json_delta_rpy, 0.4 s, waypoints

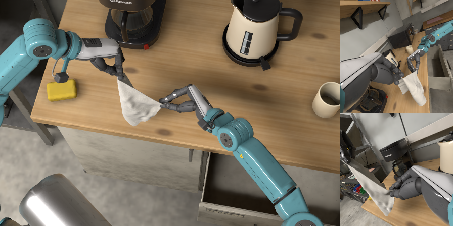R 531 -124 1095, -10 91 -41, 99 11 0, 0, tips 14 39 125, 24 46 124, 3 47 126. L 531 -7 1224, -13 -28 -95, -62 77 -14, 0, tips 15 -50 122, 27 -51 126, 5 -38 119. Camera -5 -269 2344, 37 9 -92, 19 -98 -2

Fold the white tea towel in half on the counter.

{"right": {"position": {"x": 6.8, "y": -33.5, "z": 15.1}, "rotation": {"roll": -15.0, "pitch": -3.0, "yaw": -2.4}, "thumb": {"thumb_x": 3.6, "thumb_y": 23.0, "thumb_z": -9.0}, "index": {"index_x": -3.3, "index_y": -6.8, "index_z": -3.2}, "middle": {"middle_x": 1.9, "middle_y": -9.3, "middle_z": -5.4}}, "left": {"position": {"x": 5.8, "y": -1.2, "z": -21.9}, "rotation": {"roll": 1.1, "pitch": 0.6, "yaw": 17.9}, "thumb": {"thumb_x": 2.8, "thumb_y": -19.3, "thumb_z": -10.6}, "index": {"index_x": -7.1, "index_y": 14.9, "index_z": -6.4}, "middle": {"middle_x": -0.2, "middle_y": 1.6, "middle_z": -1.4}}}
